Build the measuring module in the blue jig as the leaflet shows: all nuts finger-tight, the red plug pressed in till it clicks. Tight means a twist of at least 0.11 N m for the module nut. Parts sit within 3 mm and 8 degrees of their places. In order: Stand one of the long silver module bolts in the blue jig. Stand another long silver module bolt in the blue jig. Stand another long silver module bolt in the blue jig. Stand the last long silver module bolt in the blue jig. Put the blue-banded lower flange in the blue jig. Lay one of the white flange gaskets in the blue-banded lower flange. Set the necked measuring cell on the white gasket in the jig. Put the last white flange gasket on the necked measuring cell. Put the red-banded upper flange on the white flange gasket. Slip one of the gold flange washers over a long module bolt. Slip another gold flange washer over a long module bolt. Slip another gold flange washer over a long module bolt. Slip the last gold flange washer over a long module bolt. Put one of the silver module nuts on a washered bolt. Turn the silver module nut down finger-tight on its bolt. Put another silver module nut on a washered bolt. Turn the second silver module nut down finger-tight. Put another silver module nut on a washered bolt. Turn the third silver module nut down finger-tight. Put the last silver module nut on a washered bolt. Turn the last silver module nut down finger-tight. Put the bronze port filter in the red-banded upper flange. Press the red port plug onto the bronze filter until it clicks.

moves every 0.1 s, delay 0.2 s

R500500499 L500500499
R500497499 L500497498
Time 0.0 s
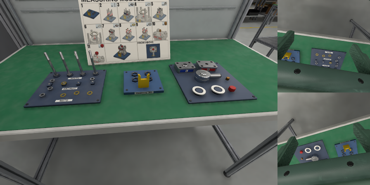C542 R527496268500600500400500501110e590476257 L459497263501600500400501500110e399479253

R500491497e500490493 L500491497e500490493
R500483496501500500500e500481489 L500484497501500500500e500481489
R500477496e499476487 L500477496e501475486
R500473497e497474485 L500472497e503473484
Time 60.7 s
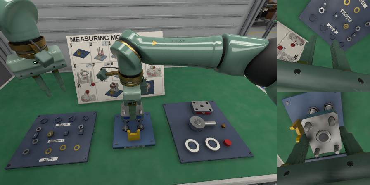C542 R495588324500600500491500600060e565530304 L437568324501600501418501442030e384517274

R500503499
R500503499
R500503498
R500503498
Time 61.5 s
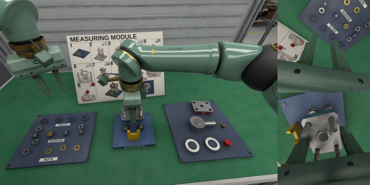C542 R495593324499600500491500600060e565533304 L437568324501600501418501442030e384517274

R500503499
R500503499
R500502499
R499502499
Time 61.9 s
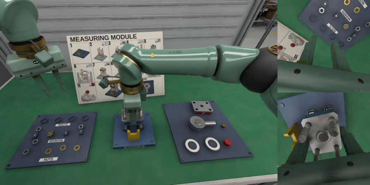C542 R495596324500600500491500600060e565534304 L437568324501600501418501442030e384517274

R499502499
R500502499
R500502499
R500503499
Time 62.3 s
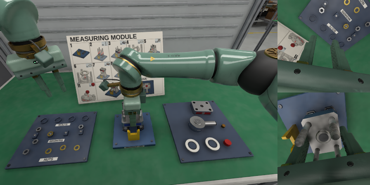C542 R495598324500600500491500600060e565536304 L437568324501600501418501442030e384517274

R500503499
R500502499
R500501499
R500500499
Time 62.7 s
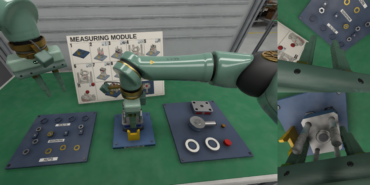C542 R495601324500600500491500600060e565537304 L437568324501600501418501442030e384517274

R500499499
R499499499
R499499499
R499499499
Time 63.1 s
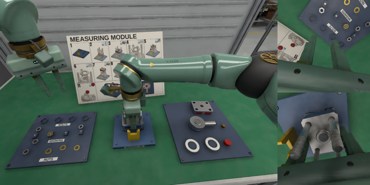C542 R495602324499600500491500600060e565538304 L437568324501600501418501442030e384517274

R500499499
R500499499
hold
R500500499
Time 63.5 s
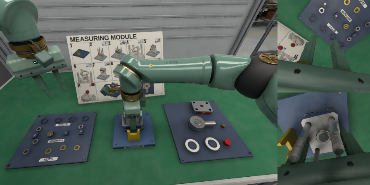C542 R495603324500600500491500600060e565538305 L437568324501600501418501442030e384517274

hold
R500497499
hold
hold
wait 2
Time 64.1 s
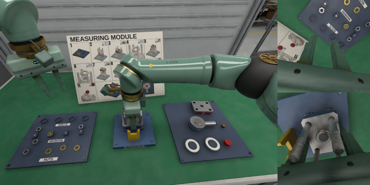C542 R495603324500600500491500600060e565538304 L437568324501600501418501442030e384517274

hold
R500500500500501500514
R500500500500501500510
R500500499500500500500
hold
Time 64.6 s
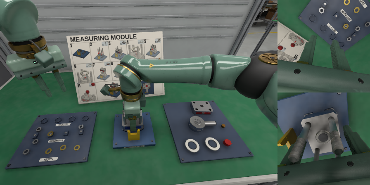C542 R495603324500600500492500600074e565538305 L437568324501600501418501442030e384517275

hold
R500500499500500500506
hold
hold
hold
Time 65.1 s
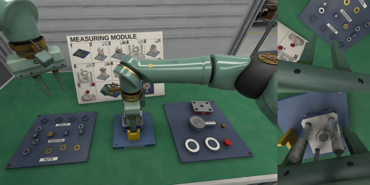C542 R495603324500600500492500600070e565538305 L437568324501600501418501442030e384517275

hold
R501494499
R501488499
R500479500
R500473500
R500467500
R499463499
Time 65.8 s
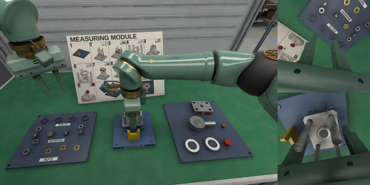C542 R495598324500600500492500600070e565535304 L437568324501600501418501442030e384517275

R499463499
R501466499
R505472498
R510479496500500500503
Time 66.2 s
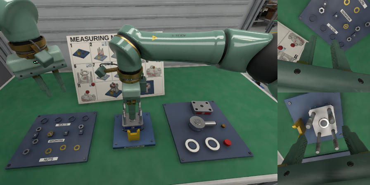C542 R495583324500600500491500600070e565526303 L437568324501600501418501442030e384517275

R517488493
R523495490500500500497
R529499487
R535501484
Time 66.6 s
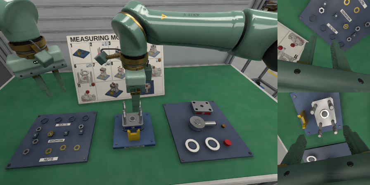C542 R499574323499600500492500600073e569520302 L437568324501600501418501442030e384517275

R540501482
R543501481500500499497
R544502481
R544503480499500500500e541507482
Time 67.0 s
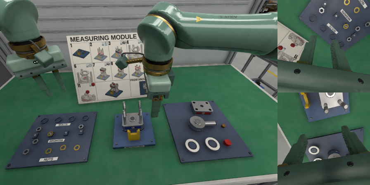C542 R514574316499600501492499600068e585520298 L437568324501600501418501442030e384517275

R544504480
R544506481499500499497
R540513482
R535523484
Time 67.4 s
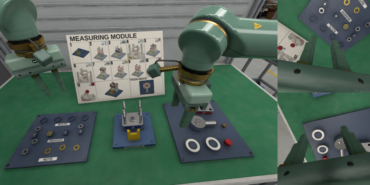C542 R534575307499600501491499600065e605522290 L438567323501600501419501442030e386517273

R523534490
R510540495
R502537498
R500530499
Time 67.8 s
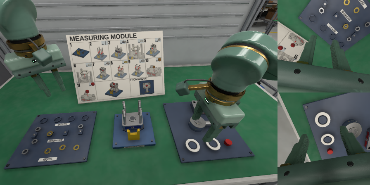C542 R548584301500600500491500600062e618528281 L438567322501600501419502442030e386517273

R500521499
R500513499
R499505499
R499501499
